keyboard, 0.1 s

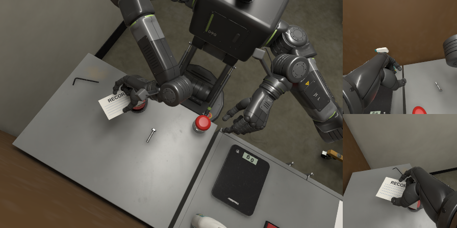R -68 704 281, -50 81 -30, -51 0 86, 38, tips 16 10 124, 16 80 126, 6 45 63, -10 43 56, -22 42 50. L 245 596 181, -53 83 -18, 22 34 91, 16, tips 15 -25 124, 15 -68 125, 6 -44 74, -10 -40 66, -22 -39 60. Camera 853, 13 94 32, 99 -14 0

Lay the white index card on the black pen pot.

R> d12 r1 w11 q2 x15 L> x1
